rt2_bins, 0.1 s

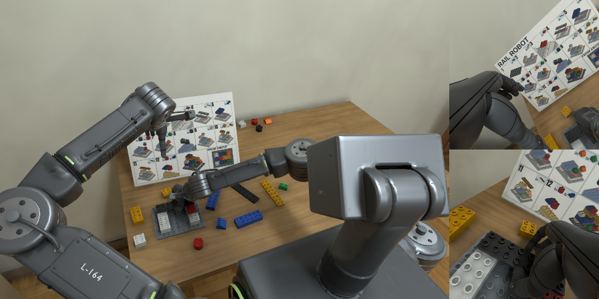R 549 154 28, -5 33 -94, 100 -1 -5, 17, tips 15 19 91, 14 60 91, 5 37 53, -8 36 47, -18 35 42. L 540 178 316, 0 0 -100, -100 0 0, 81, tips 13 10 103, 18 -89 104, 3 -90 105, -11 -90 102, -24 -88 86. Base. Camera -58 247 789, 70 -31 -64, -37 -93 4

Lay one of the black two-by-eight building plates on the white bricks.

0 129 128 128 128 128 128 191 128 127 128 128 128 128 128 128 128 128 128 128 128 128 128 128 128 128 128 128 128 0 128 128 128 128 128 128 128 128 128 128 128 128 128 128 128 128 128 128
